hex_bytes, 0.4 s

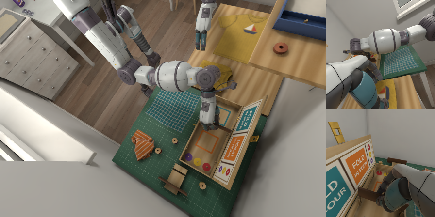R 130 768 180, 37 90 -22, -52 0 -85, 0, tips 21 48 152, 29 68 154, 5 70 154. L 85 663 600, -1 100 -9, 16 9 98, 56, tips 21 -20 153, 30 -96 155, 6 -96 154. Base. Camera 1666, -16 93 33, 99 17 0

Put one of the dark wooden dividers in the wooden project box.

7D47FE82E7FE7AA7FEFFF80080080080080080080080080080080080080080080087C800800800800800800800800800800800800
